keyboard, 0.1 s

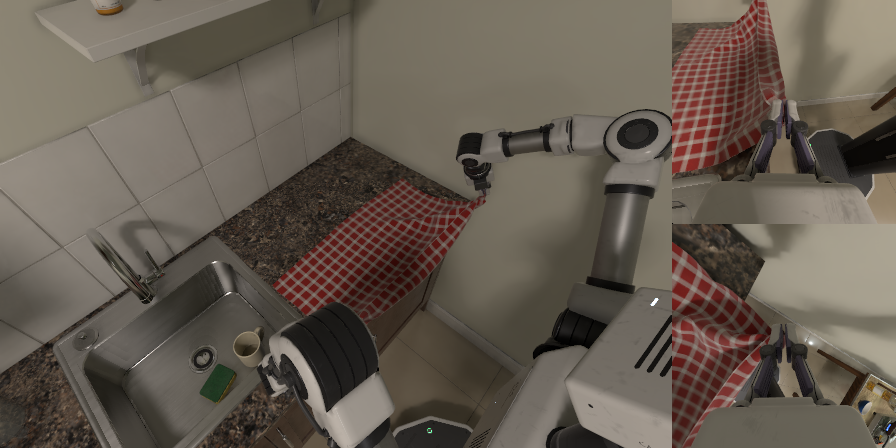R 419 733 739, 45 87 22, 89 -42 -15, 3. L 28 773 329, 74 38 55, 60 0 -80, 3. Camera 1835, -3 76 64, 100 3 0

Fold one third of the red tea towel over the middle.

R> a8 f11 w7 i1 q2 j1 z3 L> a6 f10 w6 k1 q1 j1 x3
